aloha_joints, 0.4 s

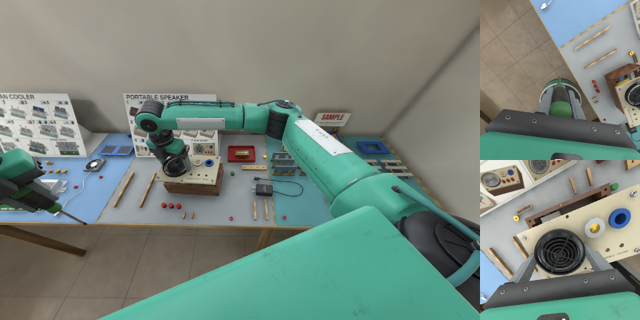R joints 82 8 -83 86 81 -96 -67, 569 70 148, 0 -1 -100, -58 -81 1, 95. L joints 91 71 -74 126 98 -104 82, 447 345 271, 3 2 -100, 45 -89 -1, 29. Torso joints 625. Base. Head -20 49. Camera 130 -24 612, 62 -23 -75, -34 -94 0
[1.587, 1.242, -1.288, 2.191, 1.712, -1.812, 1.432, 0.26, 1.423, 0.139, -1.445, 1.504, 1.415, -1.674, -1.174, 0.87, 0.625, 0.000, 0.000, 0.000, -0.351, 0.849]

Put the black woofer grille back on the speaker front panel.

[1.587, 1.243, -1.288, 2.192, 1.712, -1.812, 1.432, 0.00, 1.396, 0.135, -1.464, 1.489, 1.386, -1.650, -1.183, 0.78, 0.626, 0.000, 0.000, 0.000, -0.352, 0.849]
